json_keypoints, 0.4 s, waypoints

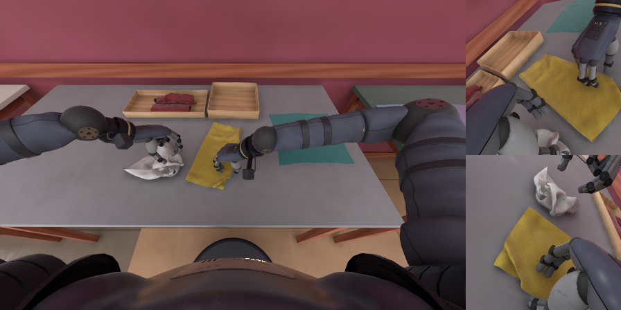R 415 19 16, 0 2 -100, 31 95 2, 34, tips 15 22 125, 24 71 125, 6 71 125, -10 40 66, -22 39 60. L 423 204 108, -11 -18 -98, -81 59 -2, 44, tips 15 -17 124, 23 -77 125, 7 -77 125, -10 -40 66, -21 -39 59. Base. Head 0 54. Camera 123 0 522, 58 0 -81, 0 -100 0
{"right": {"points": [414.8, 17.4, 136.1, 406.9, -6.6, 15.6, 423.8, 45.1, 16.5], "thumb": [15.1, 21.9, 124.6], "index": [23.6, 71.3, 125.4], "middle": [6.2, 71.4, 125.0], "ring": [-9.7, 40.2, 65.8], "little": [-21.6, 39.2, 60.0]}, "left": {"points": [435.9, 224.6, 225.9, 397.1, 222.4, 107.9, 449.2, 184.6, 109.1], "thumb": [14.7, -17.1, 124.5], "index": [23.4, -76.6, 125.4], "middle": [6.6, -76.5, 125.2], "ring": [-9.9, -39.9, 65.9], "little": [-21.1, -38.7, 59.3]}, "base": [0.0, 0.0, 0.000], "head": [-0.001, 0.950]}

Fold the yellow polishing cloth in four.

{"right": {"points": [415.4, 16.9, 135.2, 409.1, -2.5, 14.9, 422.8, 39.9, 15.6], "thumb": [15.2, 27.9, 124.6], "index": [23.6, 66.3, 125.4], "middle": [6.2, 67.3, 125.0], "ring": [-9.7, 40.3, 65.7], "little": [-21.5, 39.2, 60.1]}, "left": {"points": [435.6, 224.8, 225.9, 396.7, 222.6, 107.8, 449.0, 184.8, 109.0], "thumb": [14.8, -16.9, 124.5], "index": [23.4, -76.7, 125.3], "middle": [6.5, -76.3, 125.1], "ring": [-9.9, -40.0, 65.8], "little": [-20.6, -38.7, 59.0]}, "base": [0.1, 0.0, 0.000]}
